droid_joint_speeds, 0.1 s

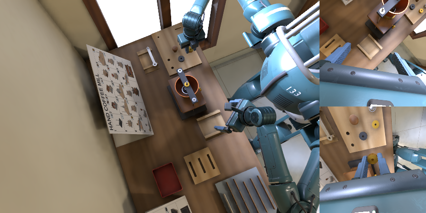R joints 96 90 -93 133 -88 92 -47, 303 -348 159, 0 1 -100, -100 0 0, 26. L joints 100 37 -83 139 -98 73 -129, 317 17 238, 28 -41 -87, -82 -58 0, 110. Torso joints 380. Base. Camera 576 215 1241, -3 -31 -95, -93 37 -9

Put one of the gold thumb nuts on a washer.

[1.72, -0.55, -1.44, -0.18, 0.37, 0.03, 0.35, 0.83, 0.03, 0.00, 0.00, 0.01, 0.02, -0.01, 0.01, 0.00, -0.004, 0.000, 0.000, 0.00]
